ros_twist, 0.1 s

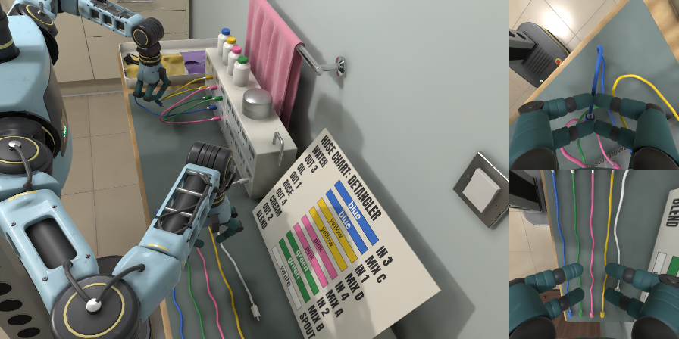R 362 -261 907, 0 0 -100, 100 0 0, 24, tips 19 -20 109, 19 20 109, -19 20 109, -19 -20 109. L 345 324 867, -1 1 -100, 70 71 0, 0, tips 19 6 110, 19 -8 109, -19 -7 106, -19 7 106. Base. Camera 224 -723 1590, 31 65 -69, 93 -34 10

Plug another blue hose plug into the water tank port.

right_twist: {linear: {x: 0.000, y: 0.000, z: 0.000}, angular: {x: 0.00, y: 0.00, z: 0.00}}
right_gripper: {position: 0.024}
right_thumb: {thumb_x: 0.000, thumb_y: 0.000, thumb_z: 0.000}
right_index: {index_x: 0.000, index_y: 0.000, index_z: 0.000}
right_middle: {middle_x: 0.000, middle_y: 0.000, middle_z: 0.000}
right_ring: {ring_x: 0.000, ring_y: 0.000, ring_z: 0.000}
left_twist: {linear: {x: -0.034, y: -0.070, z: -0.056}, angular: {x: 0.01, y: 0.03, z: -0.48}}
left_gripper: {position: 0.000}
left_thumb: {thumb_x: 0.000, thumb_y: 0.000, thumb_z: 0.000}
left_index: {index_x: 0.000, index_y: 0.000, index_z: 0.000}
left_middle: {middle_x: 0.000, middle_y: 0.000, middle_z: 0.000}
left_ring: {ring_x: 0.000, ring_y: 0.000, ring_z: 0.000}
cmd_vel: {linear: {x: 0.000, y: 0.000}, angular: {z: 0.00}}
